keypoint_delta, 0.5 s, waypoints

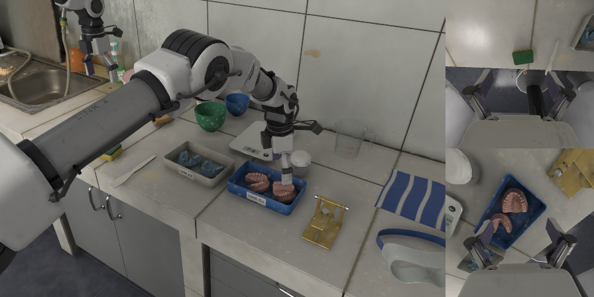R 158 571 749, 13 99 3, 12 1 -99, 96. L -377 428 1039, 0 100 0, 84 0 -54, 96. Camera 676, 0 55 83, 100 0 0

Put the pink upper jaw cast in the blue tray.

R481451477500502497499500497 L500500500500500500500500500
